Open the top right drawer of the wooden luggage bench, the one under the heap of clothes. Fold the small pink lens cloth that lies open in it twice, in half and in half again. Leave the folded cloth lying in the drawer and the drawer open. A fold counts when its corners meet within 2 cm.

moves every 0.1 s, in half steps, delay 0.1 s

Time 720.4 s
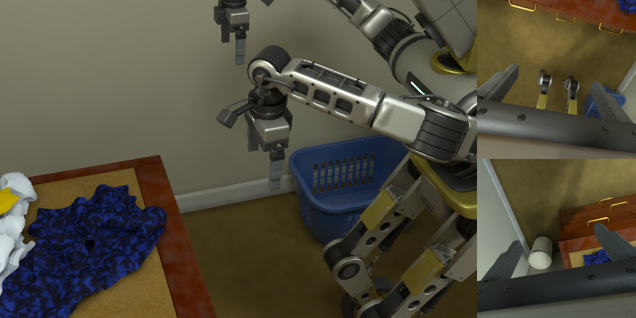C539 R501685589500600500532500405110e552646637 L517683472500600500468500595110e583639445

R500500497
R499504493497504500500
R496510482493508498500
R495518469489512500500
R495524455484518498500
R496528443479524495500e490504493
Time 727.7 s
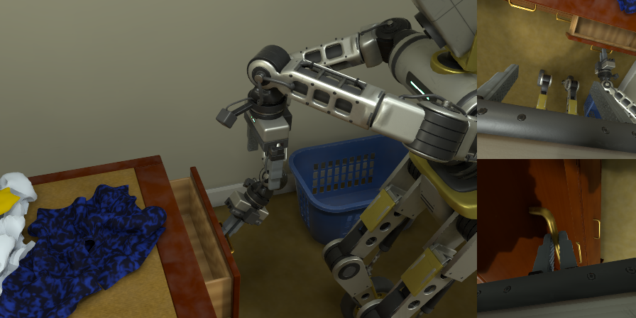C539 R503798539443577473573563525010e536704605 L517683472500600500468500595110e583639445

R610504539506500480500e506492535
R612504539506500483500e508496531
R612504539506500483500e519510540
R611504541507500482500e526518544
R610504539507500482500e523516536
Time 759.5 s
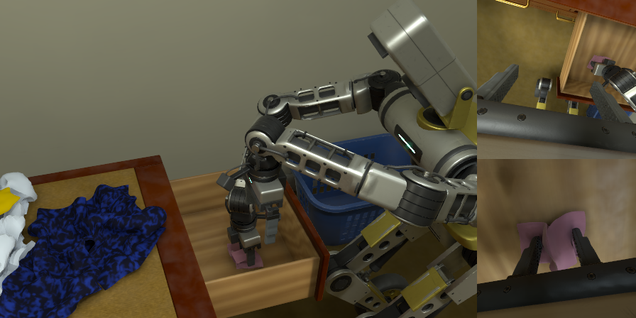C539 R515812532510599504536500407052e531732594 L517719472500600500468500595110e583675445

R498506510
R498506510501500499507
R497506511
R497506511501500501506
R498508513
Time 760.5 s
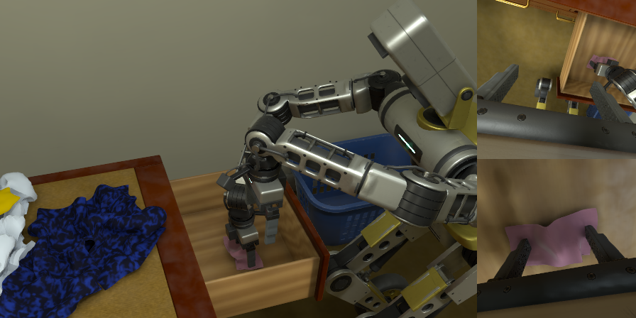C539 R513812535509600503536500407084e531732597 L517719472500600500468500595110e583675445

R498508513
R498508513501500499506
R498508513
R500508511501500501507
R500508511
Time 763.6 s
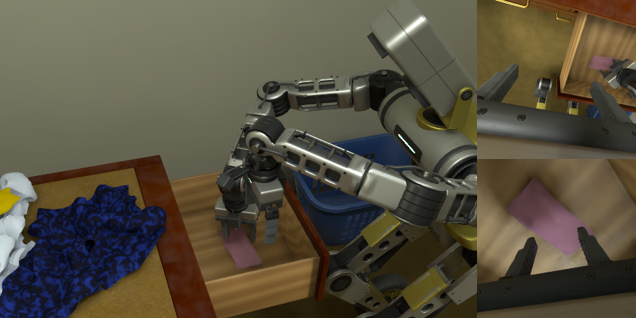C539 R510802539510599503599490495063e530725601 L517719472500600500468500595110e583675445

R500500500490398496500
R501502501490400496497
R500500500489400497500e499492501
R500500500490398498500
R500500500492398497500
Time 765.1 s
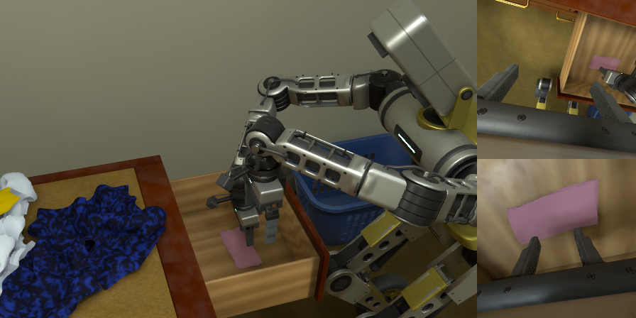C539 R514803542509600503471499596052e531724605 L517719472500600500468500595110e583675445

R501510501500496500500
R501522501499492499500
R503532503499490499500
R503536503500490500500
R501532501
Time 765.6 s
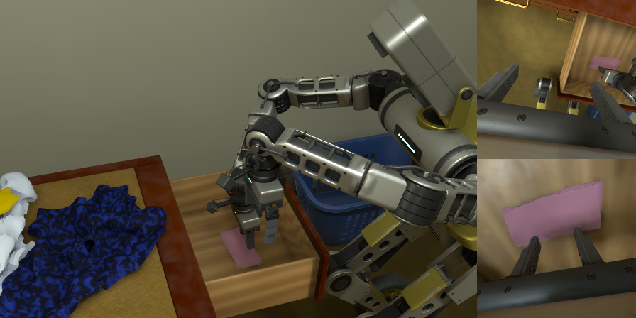C539 R515809543510599503465500594052e531727604 L517719472500600500468500595110e583675445

R500522500
hold
R500502500
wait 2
R500504500
R501506501
R501506501500500500497
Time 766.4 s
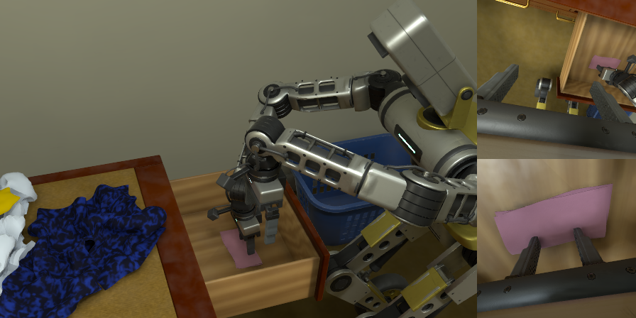C539 R515813543510599504464500593052e531729604 L517719472500600500468500595110e583675445

R501508501501500499509
hold
hold
R501508501500500500496
hold
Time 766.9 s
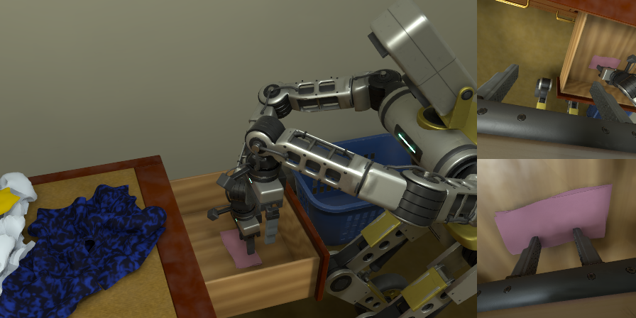C539 R515813543510599504464500593049e531729603 L517719472500600500468500595110e583675445

hold
hold
R501508501501500499494
hold
hold
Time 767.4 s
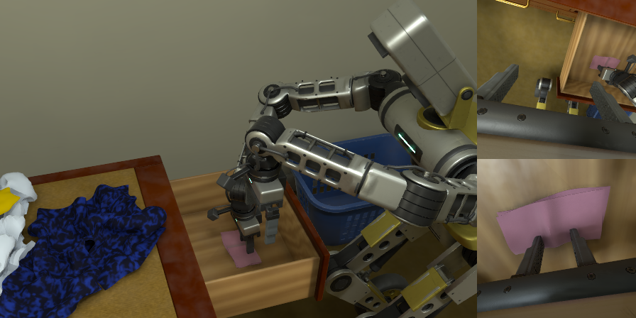C539 R515813543510599504464500593041e531729603 L517719472500600500468500595110e583675445

hold
R501510501500500500495
hold
R501508504
hold
R501508501501500499495
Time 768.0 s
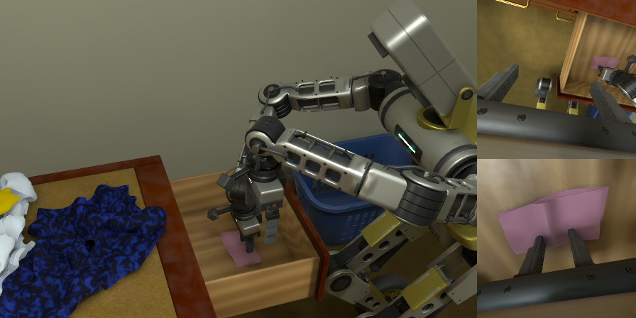C539 R515813543509599503464500593036e531729604 L517719472500600500468500595110e583675445

hold
hold
hold
R501510501500500500495
hold
R503508503
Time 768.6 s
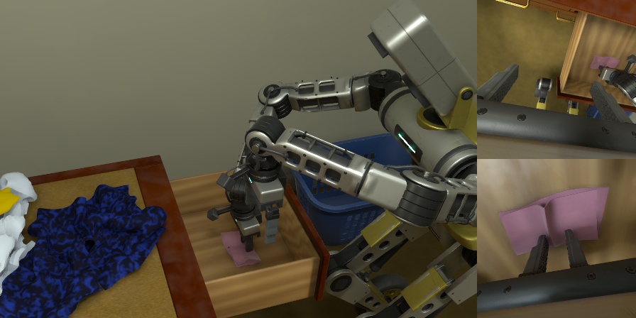C539 R515813543509599504464500593027e531729603 L517719472500600500468500595110e583675445

hold
hold
hold
R501508501501500499495
R501506501
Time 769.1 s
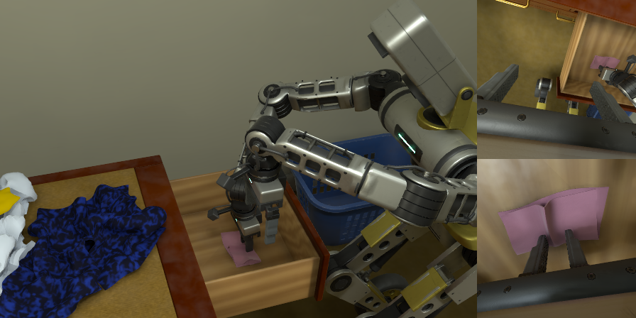C539 R515813543509600503464500593025e531729604 L517719472500600500468500595110e583675445

R500504503501500499494
R501506504
R501508501
hold
R503510503500500500496
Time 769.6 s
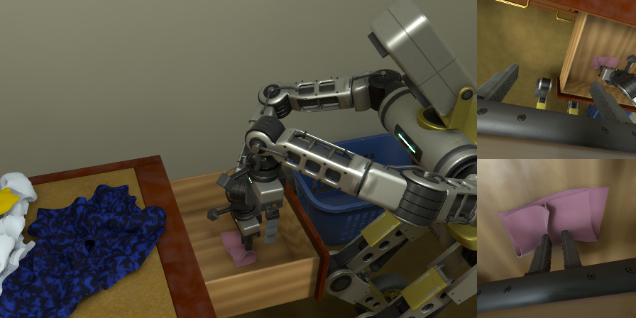C539 R515813543510599504464500593017e531729603 L517719472500600500468500595110e583675445

hold
hold
R503508503
R503508503500500497495
R501510501
R501510501501502499496
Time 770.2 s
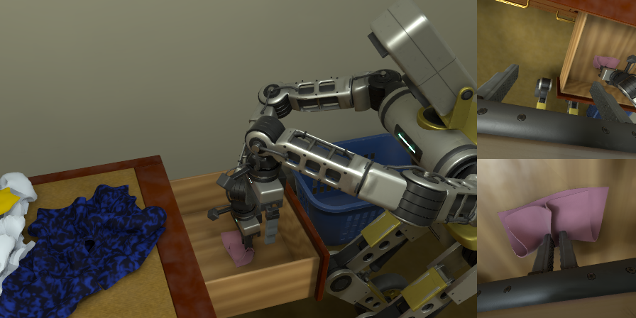C539 R515813543510599503464500593011e531729603 L517719472500600500468500595110e583675445

hold
R503508503500500500500
hold
hold
hold
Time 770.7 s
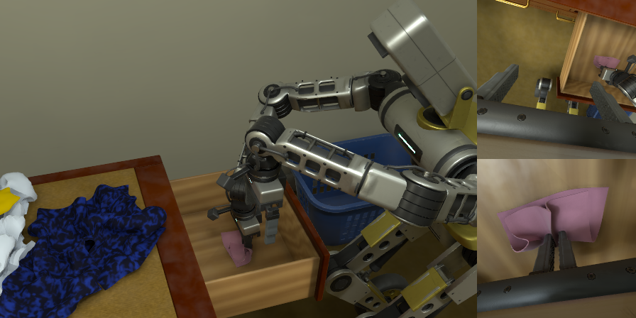C539 R515813543509600503464500593009e532729604 L517719472500600500468500595110e583675445

R503508503501500499507
R501506501
R501504501501500499511
R501502501
R501504501500500500507
hold
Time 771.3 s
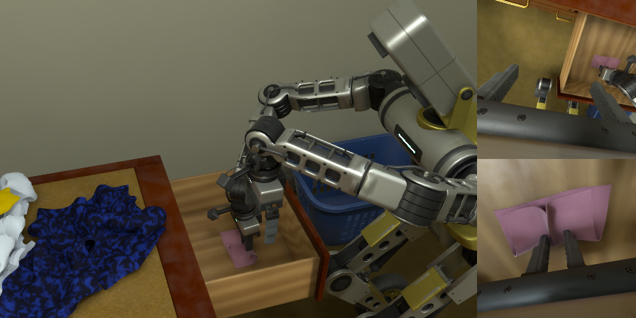C539 R515813543510599504464500593030e531729604 L517719472500600500468500595110e583675445

R501506501500500500508
hold
R501508501501500499507
hold
R501508501500500500509
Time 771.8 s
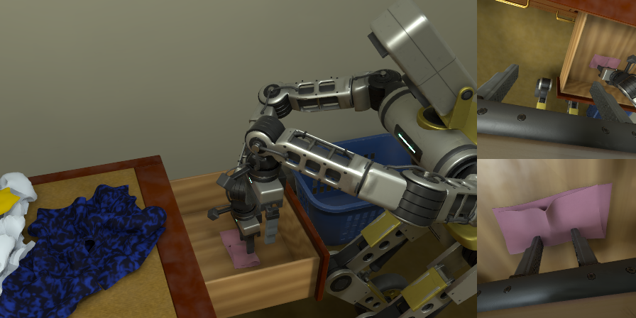C539 R515813543510599504464500593044e531729603 L517719472500600500468500595110e583675445

hold
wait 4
R501502501
R500496500
R496486498500500497500
R490476496
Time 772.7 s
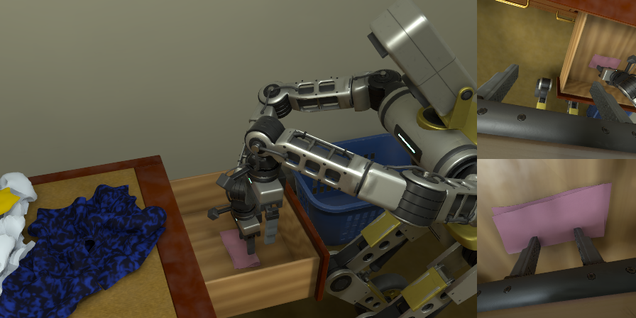C539 R515812543509599504464500593053e531729604 L517719472500600500468500595110e583675445

R475472491503500494500
R462474486504500490500
R468482487503500492500
R480492491500500494500
R490496496500500497500
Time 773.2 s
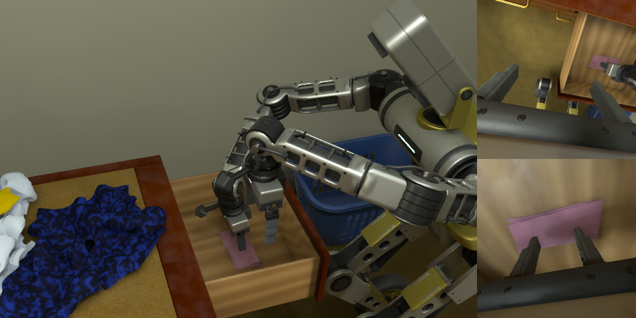C539 R508806540515599506464500593053e530727598 L517719472500600500468500595110e583675445

hold
hold
hold
R497504500503500497500
R493508498504500493497
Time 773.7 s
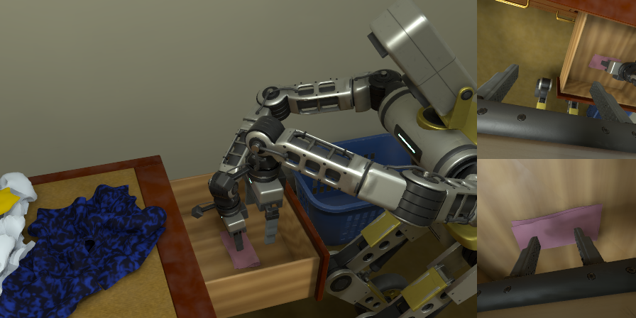C539 R507806540517598507464500593053e530727596 L517719472500600500468500595110e583675445

R489512497506498486500
R483516497507496482500
R486518494506496483500
R492520497505498487500
R497518500
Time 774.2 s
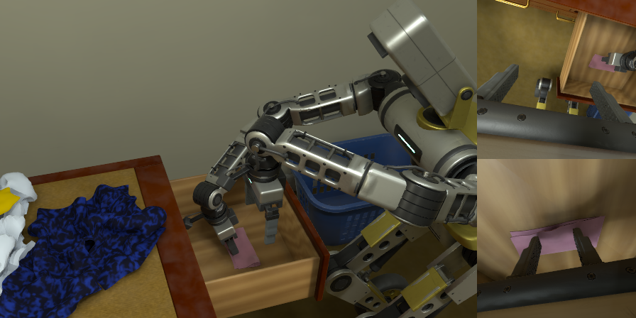C539 R503810539531594513462500592050e531732582 L517719472500600500468500595110e583675445

R500514500
R500508500
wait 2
R500500500
R499496499
hold
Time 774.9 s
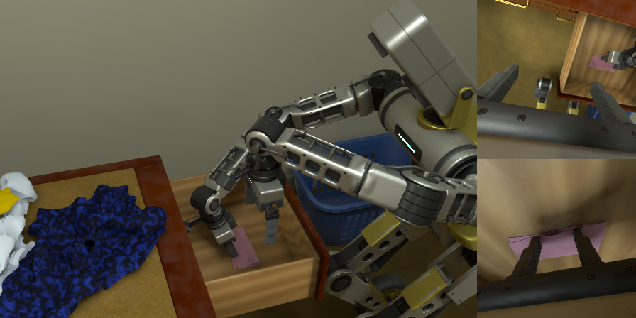C539 R503812539531594513462500592050e532733581 L517719472500600500468500595110e583675445

hold
R499504501501498499500
R499506501
R500504500500500500500
hold
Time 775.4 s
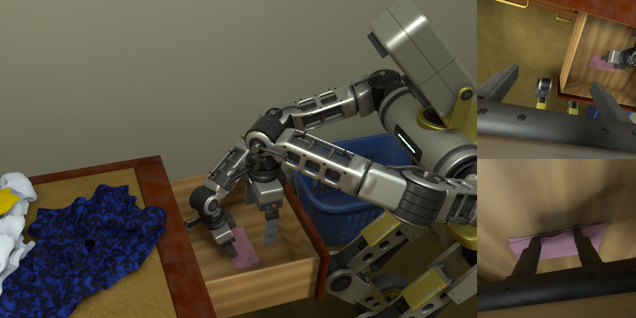C539 R503812539532594514461500592050e532733580 L517719472500600500468500595110e583675445

hold
R501502499
R501504499
R503506500
R503508500
hold
R503508500
R503508500500500500496
hold
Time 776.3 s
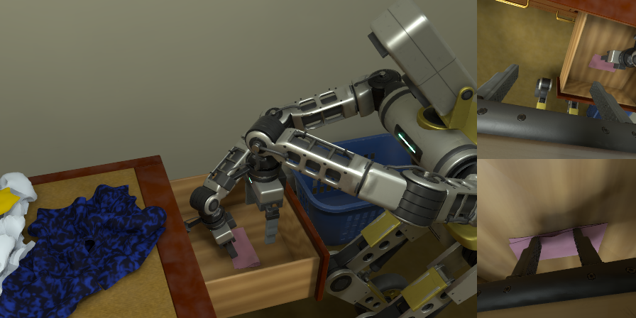C539 R503812539531594513461500592047e532734581 L517719472500600500468500595110e583675445

hold
hold
R501506501500500500496
hold
hold
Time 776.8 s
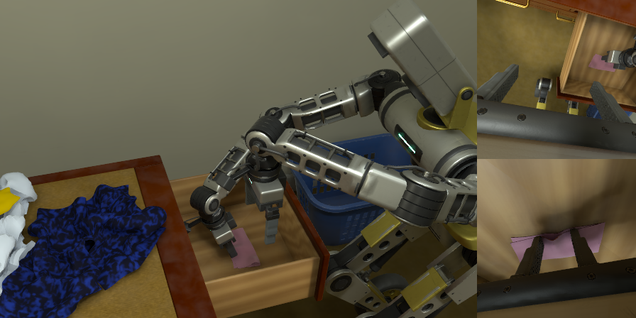C539 R503812539531594512461501592042e532734581 L517719472500600500468500595110e583675445

hold
R501506501503500500496
hold
hold
R501508501500500500500
R501506501500500500495
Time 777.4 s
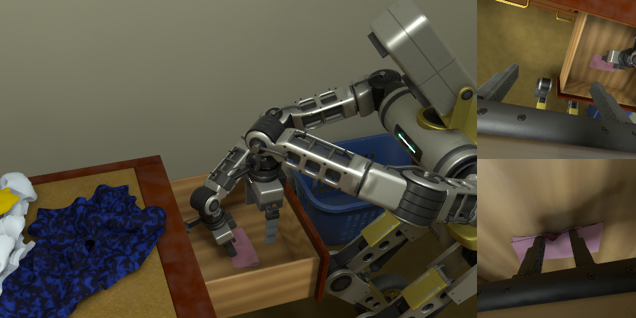C539 R503812538531594513461500592038e532734580 L517719472500600500468500595110e583675445

hold
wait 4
R500504503500500500495
hold
R500502503501500499490
hold
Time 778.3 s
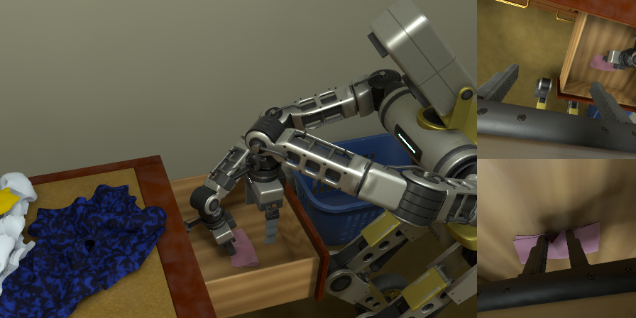C539 R503812539532594513461500592023e532734581 L517719472500600500468500595110e583675445

R501504501
R501506501
R501506501501500501495
hold
R501506501500500500500
hold
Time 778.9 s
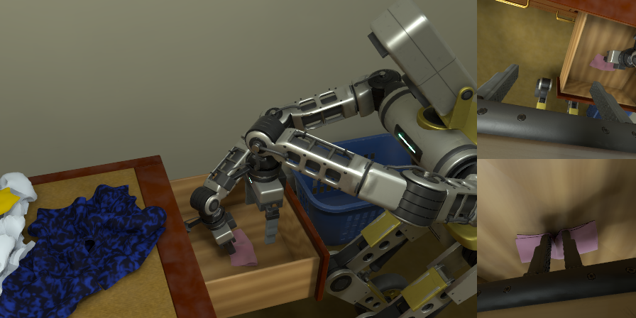C539 R503812539531594513462500592019e532734580 L517719472500600500468500595110e583675445

R501504501500500500495
hold
R501506501
hold
R501506501500500500496
hold
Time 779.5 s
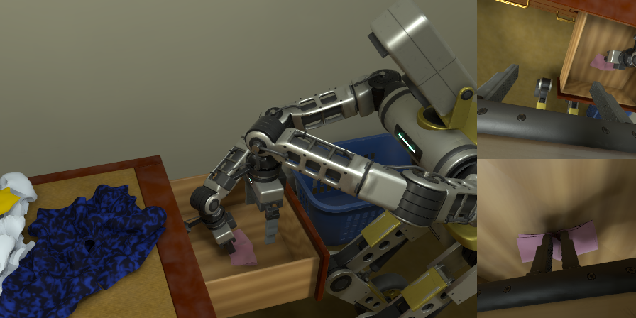C539 R503812539531594513462500592010e532734581 L517719472500600500468500595110e583675445

R501506501501500499497
hold
hold
R500506503
R500506503501500501495
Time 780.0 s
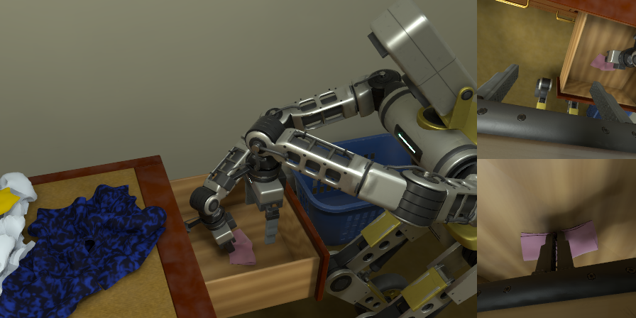C539 R503812538532594513462500592004e532734580 L517719472500600500468500595110e583675445

hold
hold
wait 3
R501502501
R503496503
R510486504
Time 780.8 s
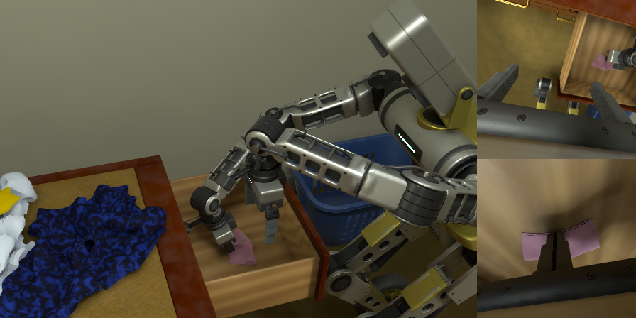C539 R503812539531594513462500592002e532734581 L517719472500600500468500595110e583675445

R518474505
R527466502
R530462499
R528460492
R529460484
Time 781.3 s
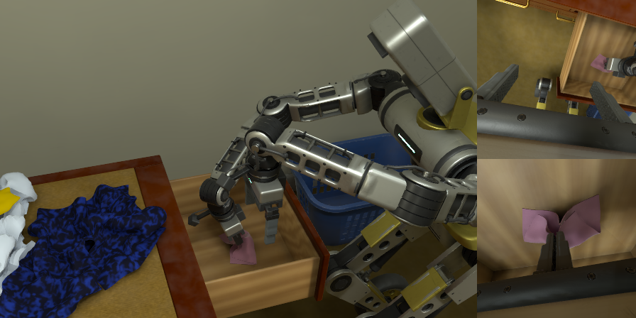C539 R510804539531594513462499592002e530730589 L517719472500600500468500595110e583675445

R529460475
R526462475
R523466478
R520472481
R512484489e497488497
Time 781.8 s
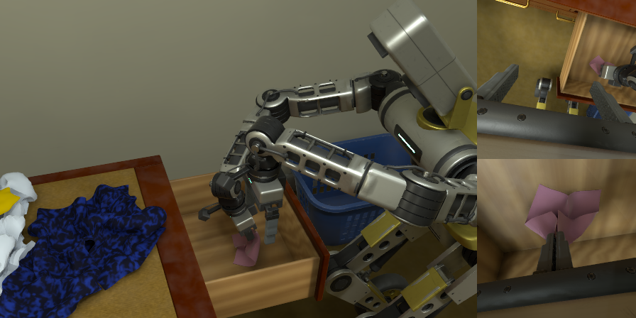C539 R517793533531594514462499592002e529725590 L517719472500600500468500595110e583675445

hold
R500500500
hold
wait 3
R498502504500504500500
R497504508499508499500
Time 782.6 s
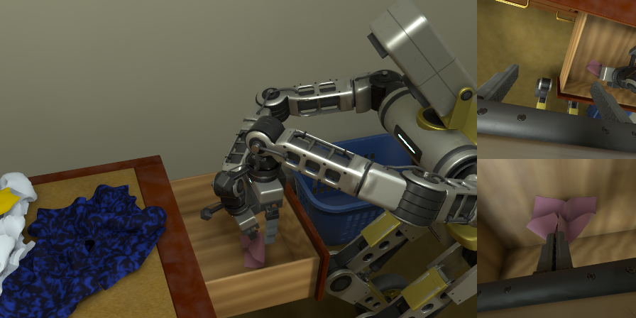C539 R518792533531594513463499593002e529724590 L517719472500600500468500595110e583676445

R494508514499514499500
R490510518500520500500
R488512520500522500500
R490510518500520500500
R495508513500514500500
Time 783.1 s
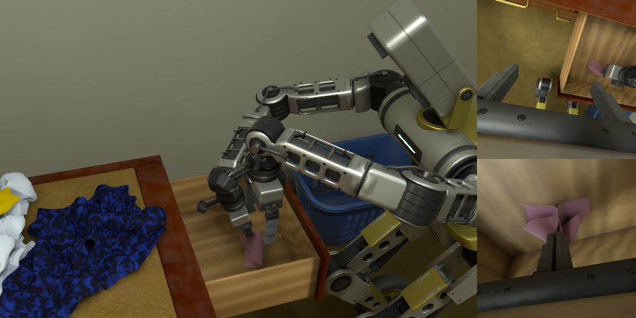C539 R515795537534594507479500598002e529726595 L517719472500600500468500595110e583676445

R498504507
R497502503500502500500
hold
R500500500
hold
hold
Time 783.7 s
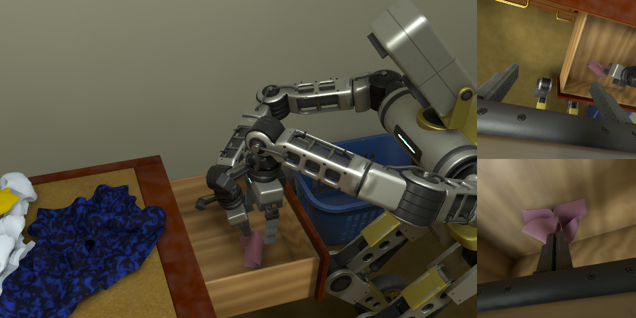C539 R515796538534594506482500598002e530726596 L517719472500600500468500595110e583676445

R496504498
R492508497
R490508496499500501500
R492506497499500501540
R496504498500500500540
R499502499500500500540
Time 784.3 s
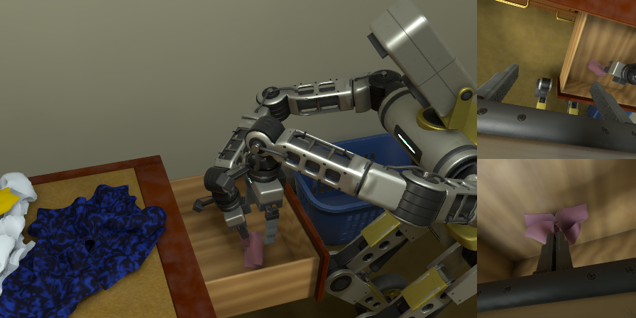C539 R513797537533594506482500598026e530727595 L517719472500600500468500595110e583676445

R500500500500500500529
hold
hold
hold
hold
R500502500498498504500
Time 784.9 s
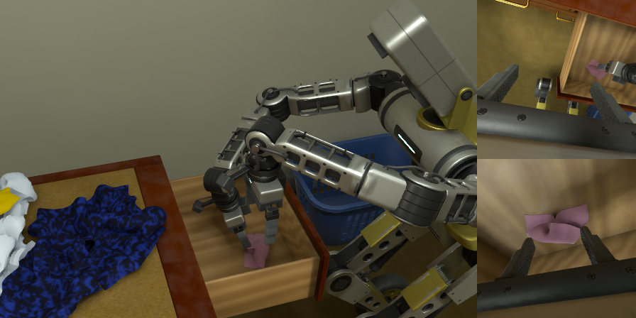C539 R513797537534594506482500598070e530727595 L517719472500600500468500595110e583676445

R500506500497496508494
R501510501495492518500
R504512502492490527490
R504512502491488528500e504488535
R503512500491486531495
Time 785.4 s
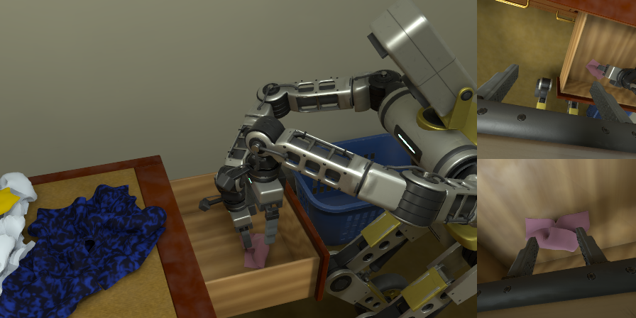C539 R513800538515599502474502596058e530726601 L517719472500600500468500595110e583675445

R504512499491486531500
R504514499491486528500
R504522499491490522500
R504530499495494515500
R501534499498496507500
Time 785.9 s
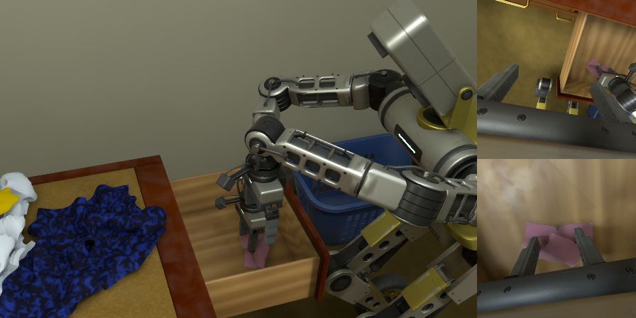C539 R514805537492600495463501593053e532727607 L517719472500600500468500595110e583675445

R500536500499498501497
R499532501500500500497
R500524500
R500512500
hold
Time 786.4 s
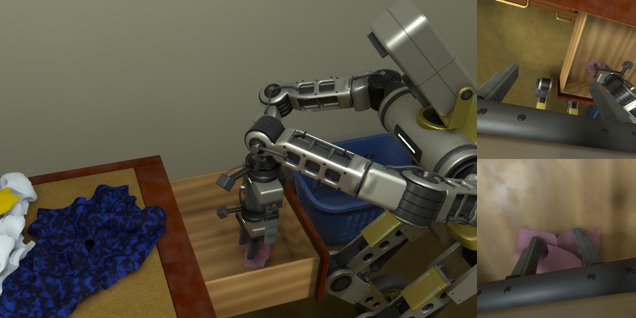C539 R514812537491599495462501593050e532730606 L517719472500600500468500595110e583675445

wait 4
R500504500
hold
hold
R501504499500500500507
R502504496
R504506493500500500507
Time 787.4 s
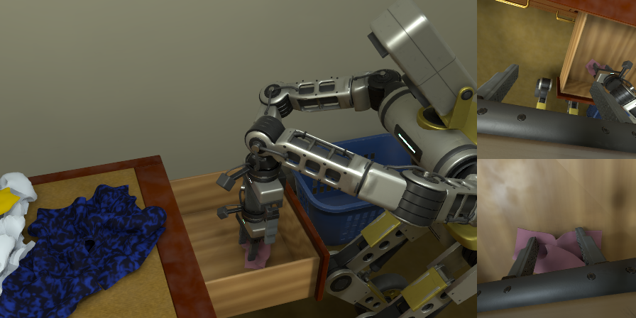C539 R514813537491599495463502593057e532731606 L517719472500600500468500595110e583675445

R504504493
R504504493500500500506
R503506492
R503506492500500500507
R504506493
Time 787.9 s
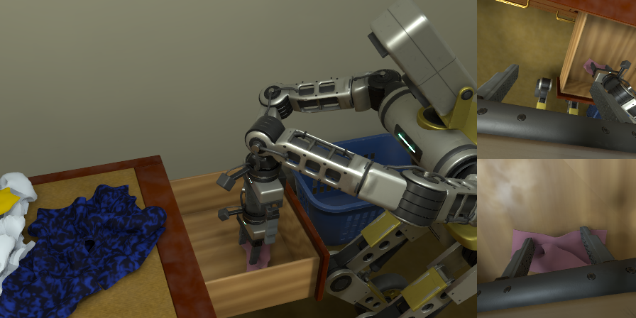C539 R515813535491599495463501593077e532731604 L517719472500600500468500595110e583675445

R504506493500500500506
R506506492
R504506493500500500506
R504506493
R504506493500500500507
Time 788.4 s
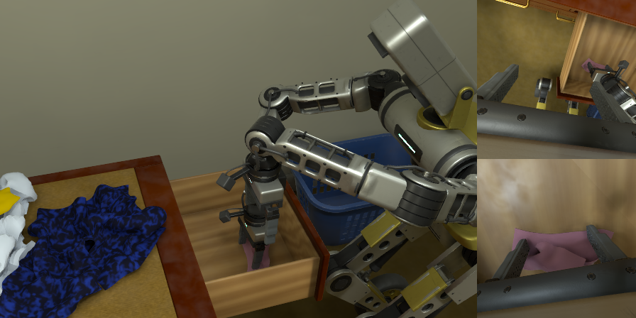C539 R516813533490599495463501593088e532731603 L517719472500600500468500595110e583675445

R504508490
R504508493501500499507
R504508493
R504508493500500500506
R504508493
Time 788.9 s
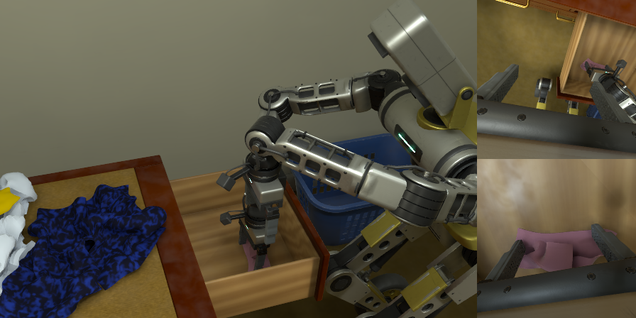C539 R517813532490599495463501593107e532732601 L517719472500600500468500595110e583675445

R504508493
hold
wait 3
R501502499
R503496500
R501480501
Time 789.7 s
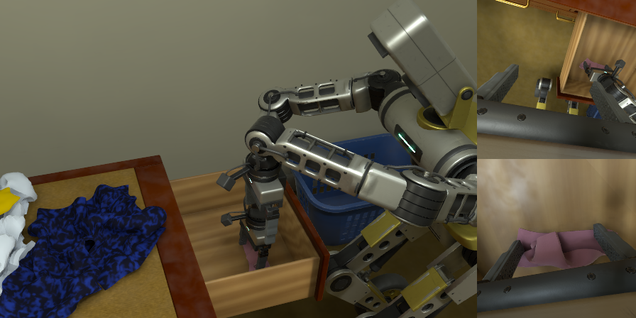C539 R517812531491599495462501593108e532732601 L517719472500600500468500595110e583675445

R499462501503502497496
R496456507505508487500
R494460514508514479497
R494462517509516475500
R497466514509516475500
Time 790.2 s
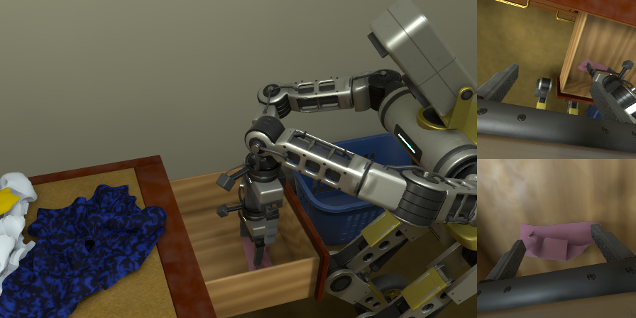C539 R516803533501600500470501595101e530727601 L517719472500600500468500595110e583675445

R498478510505512482500
R498488504503506489500
hold
R500498500
hold
